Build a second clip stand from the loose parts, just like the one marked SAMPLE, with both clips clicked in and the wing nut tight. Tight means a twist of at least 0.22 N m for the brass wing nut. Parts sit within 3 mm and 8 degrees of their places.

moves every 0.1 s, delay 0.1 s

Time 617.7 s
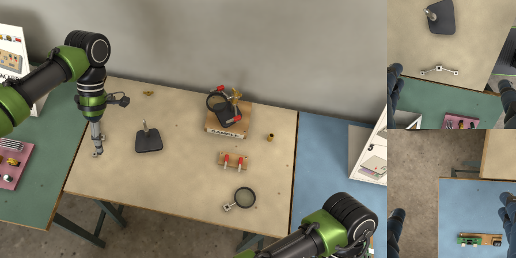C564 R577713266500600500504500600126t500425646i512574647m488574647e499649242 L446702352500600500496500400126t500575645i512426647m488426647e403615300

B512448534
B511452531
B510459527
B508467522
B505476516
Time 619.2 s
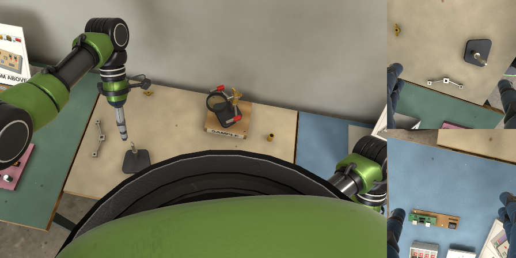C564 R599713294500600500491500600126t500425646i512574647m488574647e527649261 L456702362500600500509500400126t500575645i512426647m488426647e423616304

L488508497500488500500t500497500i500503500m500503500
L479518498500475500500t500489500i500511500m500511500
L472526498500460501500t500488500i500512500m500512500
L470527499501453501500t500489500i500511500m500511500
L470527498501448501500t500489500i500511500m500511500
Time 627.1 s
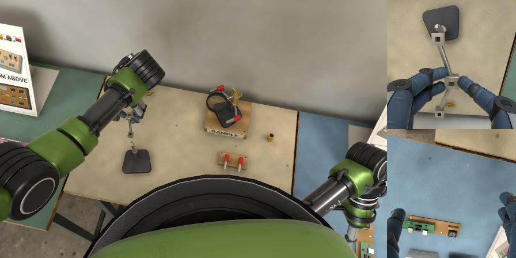C564 R598721294500600500491500600126t500425646i512574647m488574647e526658261 L459711364500600496405501531014t500517645i512486646m488485647e430634291

L514486499500556498500
L515486499501556497500
L515488500501554497500
L512496500501547498500
L509504500501537498500
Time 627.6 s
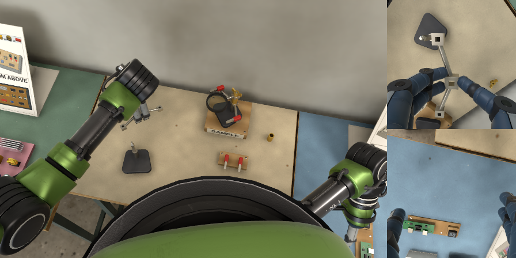C564 R598721294500600500491500600126t500425646i512574647m488574647e527658261 L466706364500600496460504591014t500517645i512486646m488485647e424645279

L505507499500522499500
L502504499500510499500
hold
hold
hold
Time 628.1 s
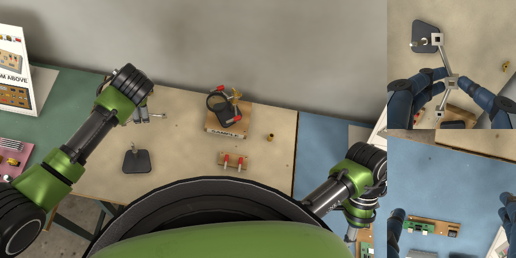C564 R598721294500600500491500600126t500425646i512574647m488574647e527658261 L468708364500600496485504599014t500517645i512486646m488485647e422647277

hold
hold
L498498498
hold
hold
L499499498
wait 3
L494497486500503500500
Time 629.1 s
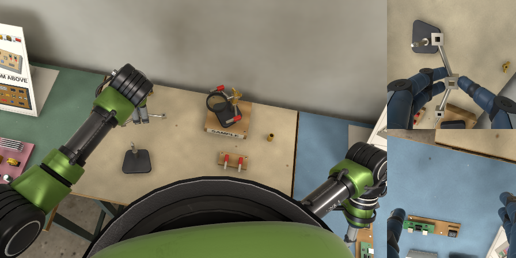C564 R598721294500600500491500600126t500425646i512574647m488574647e527658261 L467708364501600496485504599014t500517645i512486646m488485647e422647276

L489495473500506500500
L484494461500509500500
L483495459499511500500
L485500463499510499500
L488504470499509500500
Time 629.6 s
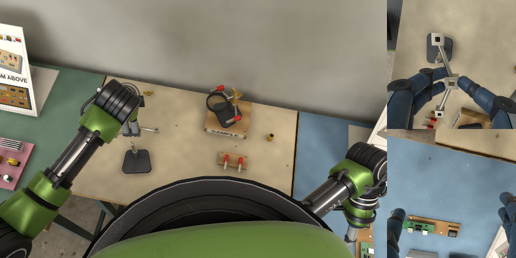C564 R598721294500600500491500600126t500425646i512574647m488574647e526658261 L463706353500600496494504600014t500517645i512486646m488485647e415654266

L492505482
hold
hold
hold
hold
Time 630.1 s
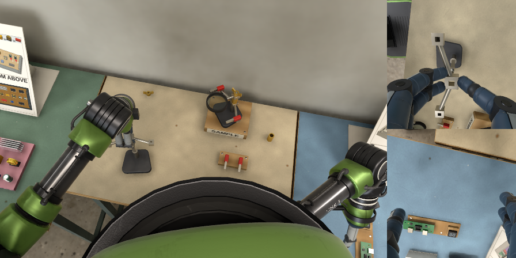C564 R598721294500600500491500600126t500425646i512574647m488574647e527658261 L460708345500600495502505600014t500517645i512486646m488485647e411657259

L499507498499500500500
L499515498
L499519498
L499516499
L499514499
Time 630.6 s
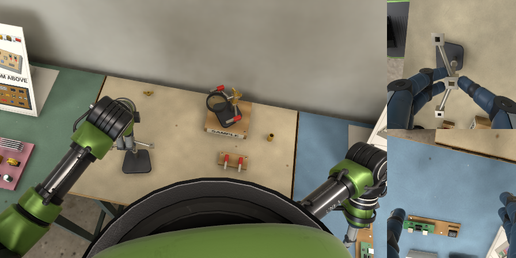C564 R598721294500600500491500600126t500425646i512574647m488574647e527658261 L460713345500600494502506600014t500517645i512486646m488485647e411657259

L499512499
L499512499
L499512499
L499515499
L499518499m500509497
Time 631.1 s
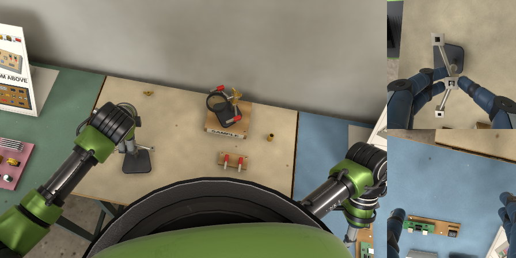C564 R598721294500600500491500600126t500425646i512574647m488574647e527658261 L460718345500600494502506600014t500517645i512486646m488485647e411657260

L499521499
L499522499
L499519499
L499515499t500492497i500506498m500508497
L499509499t500493498i500505499m500507497
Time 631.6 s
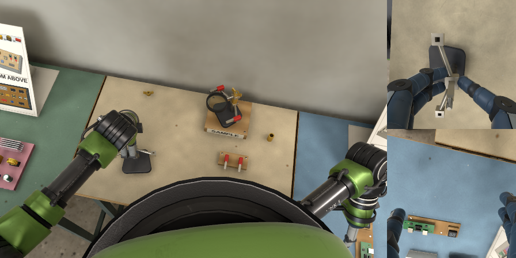C564 R598721294500600500491500600126t500425646i512574647m488574647e527658261 L460728345499600494502506600014t500517645i512486646m488485647e411657260

L499505499t500494498i500504499
hold
hold
hold
R486501513504507496500t500508500i500492500m500492500 Lt500497499i500502499m500503499
R471503528508515492500t500512500i500488500m500488500 Lt500499500i500500501m500500501
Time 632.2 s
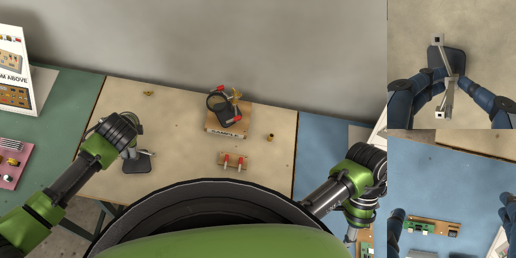C564 R598721294500600500491500600126t500425646i512574647m488574647e527658261 L460730345500600494502506600014t500517645i512486646m488485646e412656261

R457504540515525489500t500511500i500489500m500489500 Lt500502500i500498500m500499500
R451504543521533488500t500510499i500490499m500490499 L499498499t500503500i500497500m500497500
R449503541523539492500t500511500i500489500m500489500 L499494498t500504500i500496499m500496499
R449503537523543498500t500511500i500489500m500489500 L499488498t500507500i500492500m500493500
R451502534520545505500t500512500i500488500m500488500 L496481495t500505500m500494500
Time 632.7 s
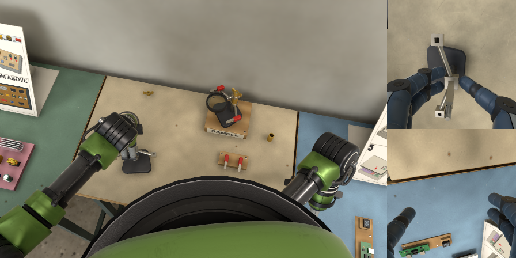C564 R582723311519597518526477594098t500442646i512557647m488557647e515661256 L460729345500600494502506600020t500520645i512483647m488482647e412656261

R452502532515546511500t500511500i500489500m500489500 L491478491
R451502532509546516500t500511500i500489500m500489500 L477482480500497500500
R449502533503546520500t500511500i500488500m500488500 L464490469501494500500
R445501533495543522500t500512500i500488500m500488500 L452498459501491500500
R441500533489541523500t500512500i500488500m500488500 L446501454502490501500
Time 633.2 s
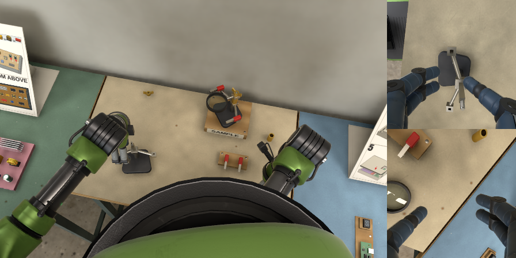C564 R561725326521595522582471549064t500459646i512540647m488540647e511661254 L453722340500600495499505600032t500525646i512476647m488476647e406659253

R437501533487540520500t500512500i500488500m500488500 L443503452502490501500
R437504534489539515500t500504499i500497499m500497499 L443504451502490501500
R447513529494535509500t500512497i500490498m500490498 L444504452502490500500
R461520522498528505500t500503499i500497499m500497499 L447504453502490500500
R478517512500517502500t500512497i500491498m500491498 L452504457502491500500
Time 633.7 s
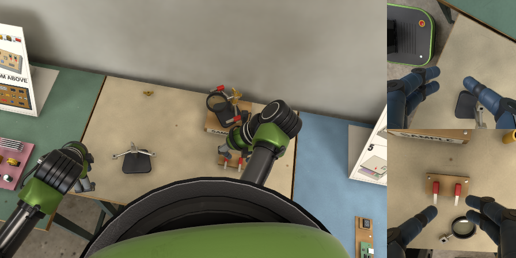C564 R535727340502600500600498494036t500473645i512527646m488527646e513660263 L429723320500600498484502599032t500525646i512476647m488476647e390662228

R490509505501508501500t500498501i500500501m500500501 L459503463501492501500
Rt500505500i500496500m500496500 L474502477
Rt500495502i500503501m500503501 L488501489500497501500
R501500500 L497500497
Ri500503501m500503501
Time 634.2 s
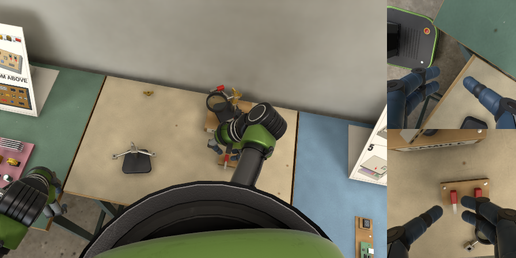C564 R530731343500600500598500479024t500479644i512521646m488521646e512660263 L414724306500600500474500597032t500525646i512476647m488476647e383658211

hold
hold
hold
R500498498
hold
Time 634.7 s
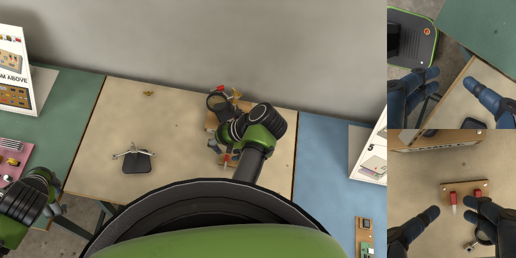C564 R530731344500600500598500479032t500475645i512524647m488524647e512660263 L414724306500600500473500596032t500525646i512476647m488476647e383658211

hold
hold
R501510499t500504500i500495500m500495500
R502521500t500505500
R502527500t500501500i500499500m500499500
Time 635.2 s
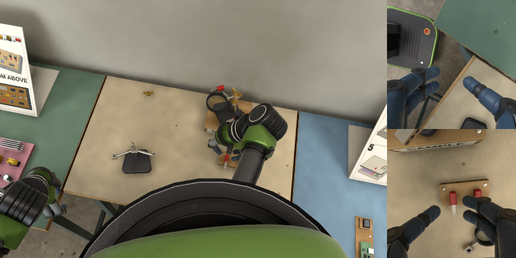C564 R530733344500600500598500479028t500477645i512522647m488522647e512660263 L414724306500600500473500596032t500525646i512476647m488476647e383658211

R501524500t500507498i500494498m500494498
R500516499t500501500i500499500m500499500
Rt500506498i500495498m500495498
R500501499t500510497i500492498m500492498
Rt500499501i500500501m500500501
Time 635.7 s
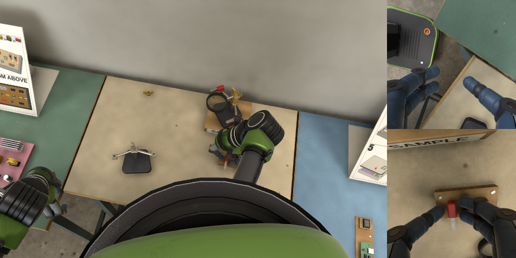C564 R531741344500600500598500479017t500483644i512517645m488517645e513659266 L414724306500600500473500596032t500525646i512476647m488476647e383658211

hold
Rt500493503i500505502m500505502
Rt500499501i500500501m500500501
Rt500505500i500495500m500495500
hold
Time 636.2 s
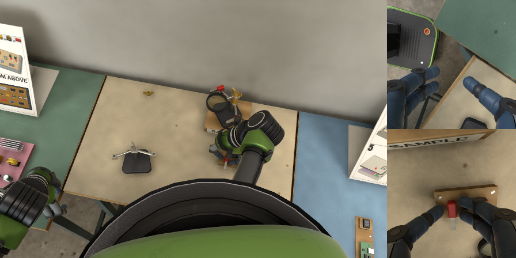C564 R531741344500600500598500479019t500481646i512518647m488518647e513659265 L414724306500600500473500596032t500525646i512476647m488476647e383658211

Rt500506500i500494500m500494500
Rt500505500i500494500m500494500
Rt500501500i500499500m500499500
Rt500506497i500495497m500495497
Rt500512494i500491495m500491495
Rt500515492i500488494m500488494
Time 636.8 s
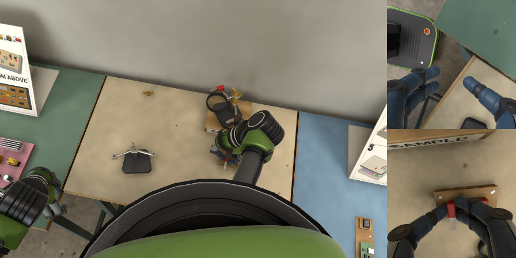C564 R531741344500600500598500479008t500487646i512512647m488512647e513659265 L414724306500600500473500596032t500525646i512476647m488476647e383658211

Rt500514493
Rt500513494
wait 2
R500498499
R500496499
R499488499
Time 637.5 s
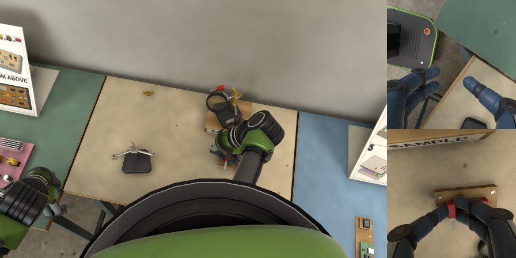C564 R531741344500600500598500479007t500488644i512512646m488512646e513659265 L414724306500600500473500596032t500525646i512476647m488476647e383658211

R499476499
R498460499
R496446499500498500500
R489437498500496499500
R480432498500495499500
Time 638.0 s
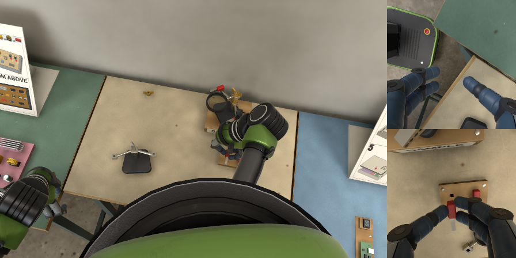C564 R530729344500600500598500480007t500488644i512512646m488512646e512660262 L414724306500600500473500596032t500525646i512476647m488476647e383658211

R464440496500494499500
R448453496499494499500
R434473495499494499500
R426490495499495499500
R423501494500495500500
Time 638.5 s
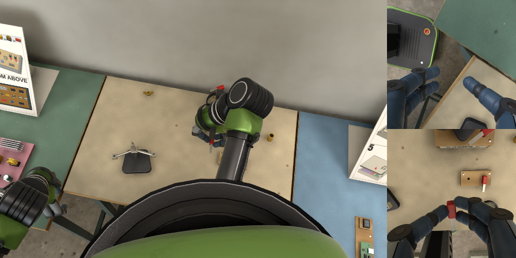C564 R514706343503600500599497488007t500488644i512512646m488512646e507661258 L414724306500600500473500596032t500525646i512476647m488476647e383658211

R422506494500495500500
R422507494500494500500
R422507494500494500500
R422507494500494500500
R422508494500495500500
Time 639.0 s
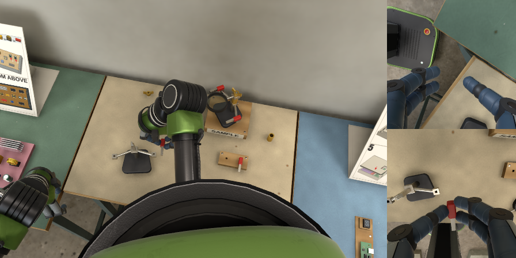C564 R480707341505600500600495496007t500488644i512512646m488512646e503661255 L413724306500600500473500596032t500525646i512476647m488476647e383658211

R425510495500495500500
R430513495500495500500
R448520496501496501500
R470530497
R490529498
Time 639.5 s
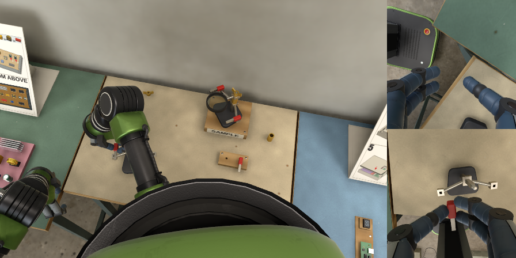C564 R449713339506600500600494504007t500488644i512512646m488512646e497660261 L413724306500600500473500596032t500525646i512476647m488476647e383658211

R499519499
hold
hold
hold
hold
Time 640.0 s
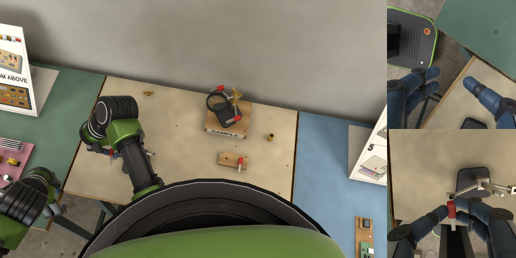C564 R446720339505600500600495505007t500488644i512512646m488512646e496660261 L413724306500600500473500596032t500525646i512476647m488476647e383658211

hold
hold
R501500500
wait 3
R500505500500499500500
R500510501
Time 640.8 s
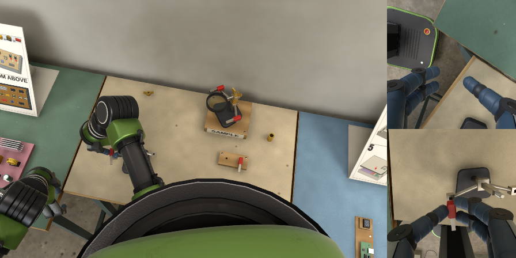C564 R446720339505600500600495505007t500488644i512512646m488512646e496660261 L413724306500600500473500596032t500525646i512476647m488476647e383658211

R500512501
R500509500
R500506498500500500500
R501504497
R501504498
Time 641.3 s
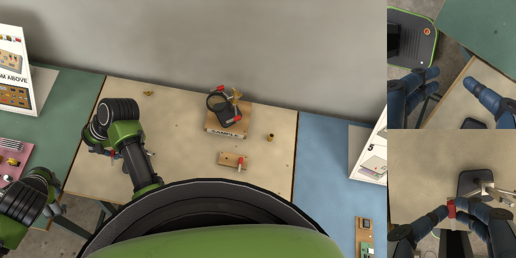C564 R446724340505600500600495506007t500488644i512512646m488512646e496660262 L413724306500600500473500596032t500525646i512476647m488476647e383658211

R501503499
R500503500
R500503500
hold
hold
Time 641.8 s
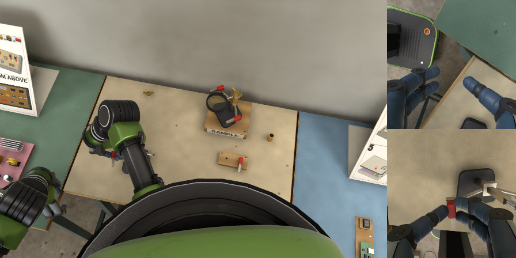C564 R446726340505600500600495506007t500488644i512512646m488512646e496660262 L413724306500600500473500596032t500525646i512476647m488476647e383658211

hold
R500501499500501500500
R500503499500502500500
R500504499
R500504499
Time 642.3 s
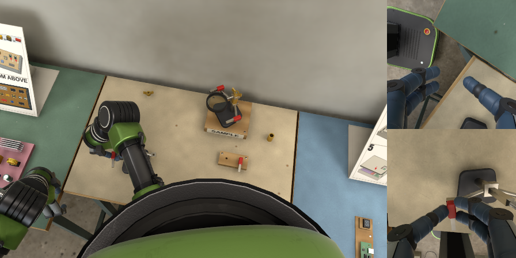C564 R446727340505600500600495504007t500488644i512512646m488512646e496660262 L413724306500600500473500596032t500525646i512476647m488476647e383658211

R500503500
hold
R501499500
R501496500
R502493499500500503500
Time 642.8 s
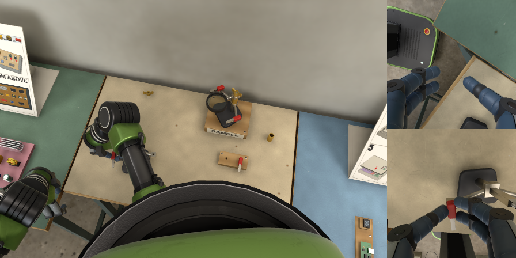C564 R446728340505600500600495504007t500488644i512512646m488512646e496660263 L413724306500600500473500596032t500525646i512476647m488476647e383658211

R502491499500500506500
R502492499500500506500
hold
hold
Rt500512495i500488495m500488495
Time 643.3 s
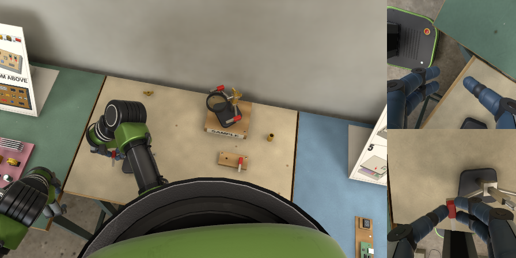C564 R447726340499600500600501504007t500488644i512512646m488512646e497660261 L413724306500600500473500596032t500525646i512476647m488476647e383658211

hold
R499498499t500509497i500490497m500491497
R499500499500500497500t500503499i500497499m500497499
R498502499500500494500t500499500i500501500m500501500
R498502499500500494500t500498500i500502500m500502500
R497500498t500497500i500503500m500503500
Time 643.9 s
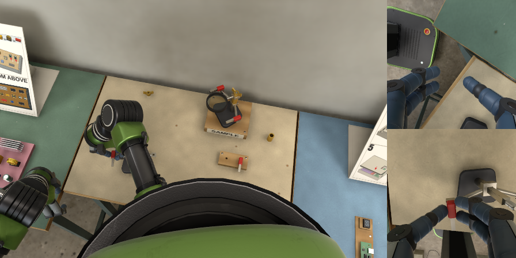C564 R446726340503600500600497504010t500487645i512514647m488513647e496660262 L413724306500600500473500596032t500525646i512476647m488476647e383658211

R498494498t500496499i500504499m500504499
R498487499t500491500i500509500m500509500
R499477499t500491500i500508500
R503470499t500493501
R519466499500502500500m500503500
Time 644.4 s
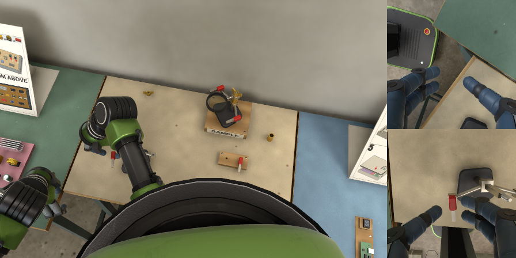C564 R445722340505600500600495504025t500478645i512521647m488521646e496660262 L413724306500600500473500596032t500525646i512476647m488476647e383658211

R539469500500503501500
R559481500500505501500
R570495501500505501500
R576507501500506500500
R577512501500506500500
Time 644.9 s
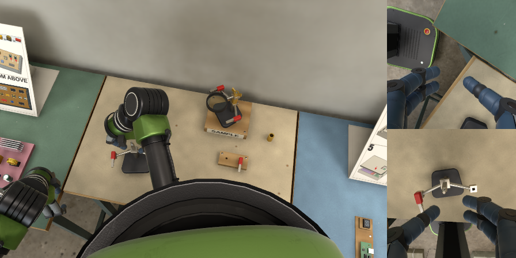C564 R466712340503600500600497498031t500475645i512523647m488524646e501661257 L413724306500600500473500596032t500525646i512476647m488476647e383658211

R578513501500506500500
R578514500500505501500
R577514501500505501500
R577514501500506500500
R578513502500506500500
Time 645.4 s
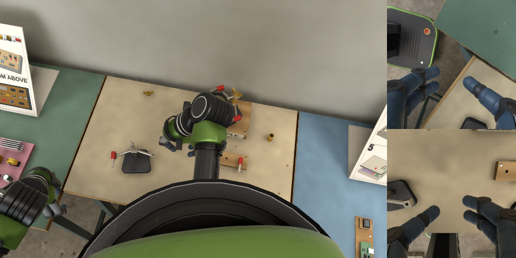C564 R500718340501600500599499490031t500475645i512524647m488524646e505662253 L413724306500600500473500596032t500525646i512476647m488476647e383658211

R578514501500506500500
R577515501501505500500
R573516501500505500500
R559521501500504500500
R542526500500503499500
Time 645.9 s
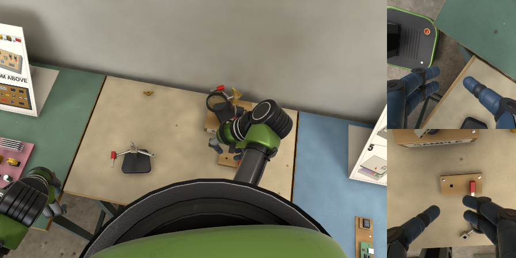C564 R533725341499600500598501481031t500475645i512524647m488524646e511660260 L414724306500600500473500596032t500525646i512476647m488476647e383658211

R523521499500502499500
R510511499
hold
hold
hold
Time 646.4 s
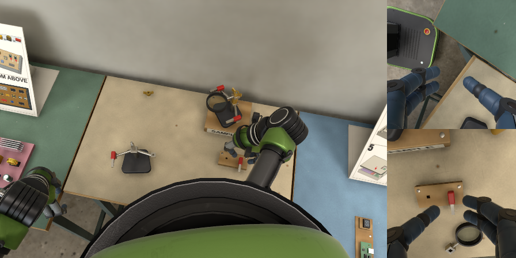C564 R542731341500600500598500479031t500475645i512524647m488524646e515659265 L414724306500600500473500596032t500525646i512476647m488476647e383658211

hold
hold
R499499500
hold
hold
R499499499
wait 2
R500511499t500505500i500495500m500495500
R500521499
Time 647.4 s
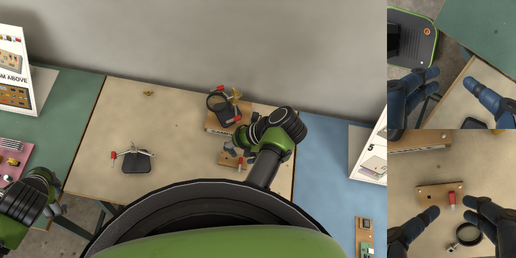C564 R541731341500600500598500479031t500475645i512524647m488524646e515659265 L414724306500600500473500596032t500525646i512476647m488476647e383658211

R500527500t500502500i500499500m500499500
R500524500t500504499i500496499m500497499
R500516499t500501500i500499500m500499500
Rt500505499i500496499m500496499
Rt500508497i500493498m500493498
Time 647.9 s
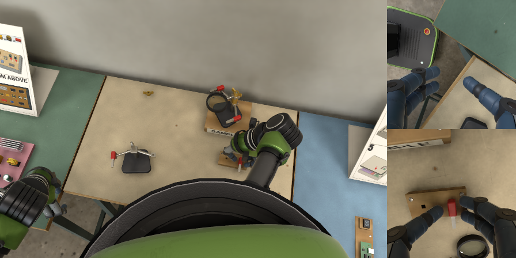C564 R541741342500600499598500479021t500481645i512519646m488519646e517658267 L414724306500600500473500596032t500525646i512476647m488476647e383658211

Rt500499500i500500501m500500501
Ri500502501m500502501
Rt500496502i500502501m500502501
Rt500502501i500496500m500496500
hold
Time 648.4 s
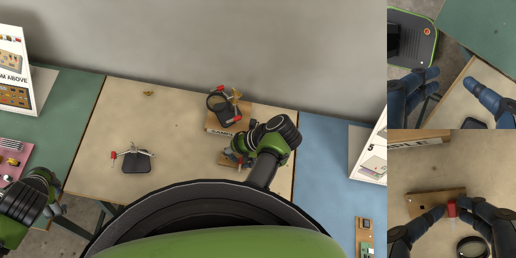C564 R541741341500600500598500479018t500482645i512517646m488518646e517658267 L414724306500600500473500596032t500525646i512476647m488476647e383658211

Rt500504500i500495500
Rt500505500i500495500m500496500
Rt500505500i500495500m500496500
Rt500500501i500501500m500495500
Rt500504498i500497498m500497499
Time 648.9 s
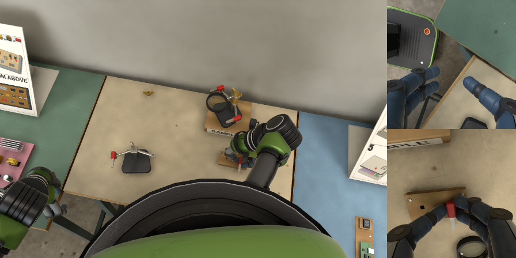C564 R541741341500600500598500479009t500486646i512512647m488513647e517658267 L414724306500600500473500596032t500525646i512476647m488476647e383658211

Rt500509496i500492497m500494497
Rt500515493i500487495m500490495
hold
R500498500m500489496
R500496500i500488495
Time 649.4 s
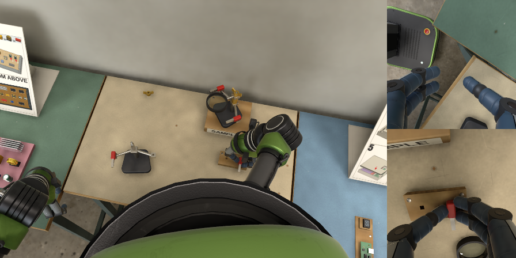C564 R541741341500600500598500479007t500487645i512511646m488512646e517658267 L414724306500600500473500596032t500525646i512476647m488476647e383658211

R499488500
R498478499
R487472499500498500500
R471470498500497499500
R453472497500495499500
